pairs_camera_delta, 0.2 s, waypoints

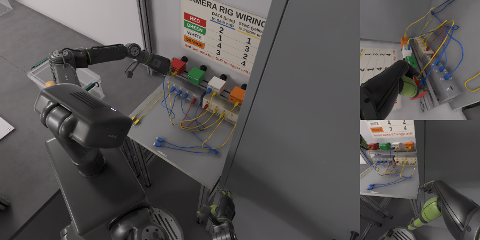R 111 299 953, -43 10 90, 71 -57 41, 96, tips 15 -12 123, 21 106 124, 4 106 125, -13 107 122, -28 104 102. L -63 -239 1288, 34 3 94, -83 -45 32, 3, tips 16 -35 125, 17 -60 126, 7 -45 63, -10 -43 56, -22 -42 51. Base. Camera 1085, -1 -58 -81

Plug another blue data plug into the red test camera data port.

R: position x=+0 y=+0 z=+0 | L: position x=+1 y=-3 z=+3 rotation rx=+0.0 ry=+0.0 rz=+0.0 grip=-3 thumb thumb_x=+3 thumb_y=-27 thumb_z=-11 index index_x=+4 index_y=+27 index_z=-12 middle middle_x=+0 middle_y=+0 middle_z=+0 ring ring_x=+0 ring_y=+0 ring_z=+0 little little_x=+0 little_y=+0 little_z=+0 | base forward=+0 left=+0 turn_left=+0.0
